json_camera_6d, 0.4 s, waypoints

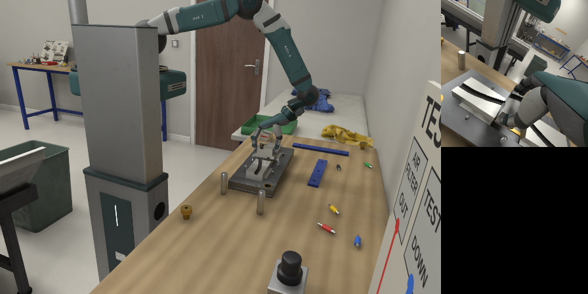R 162 7 1093, -14 98 12, -93 -17 34, 50, tips 15 14 124, 21 79 125, 4 79 125. Base. Camera 490, 4 -93 -36
{"arm": {"position": [0.162, 0.007, 1.093], "rotation": [-0.350, 0.068, -0.934, -0.927, -0.170, 0.335], "gripper": 0.050, "thumb": [0.015, 0.014, 0.124], "index": [0.021, 0.079, 0.125], "middle": [0.004, 0.079, 0.125]}, "base": [0.000, 0.000, 0.000]}

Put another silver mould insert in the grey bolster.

{"arm": {"position": [0.162, 0.016, 1.095], "rotation": [-0.350, 0.068, -0.934, -0.927, -0.169, 0.335], "gripper": 0.035, "thumb": [0.018, 0.050, 0.114], "index": [0.020, 0.053, 0.119], "middle": [0.004, 0.067, 0.122]}, "base": [0.000, 0.000, 0.000]}
